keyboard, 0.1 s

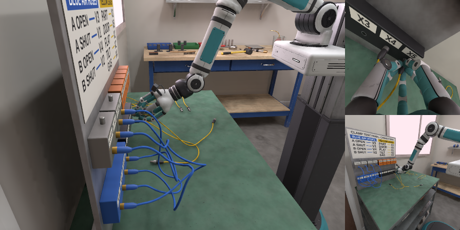R -128 395 806, -86 50 -9, 5 27 96, 13, tips 0 -13 147, 12 -4 148, 8 11 147, -10 14 148, -17 -6 147. Base. Camera 520, 0 45 90, 100 -1 0

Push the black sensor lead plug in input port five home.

> x3 index 2 -1 0 middle -1 -1 0
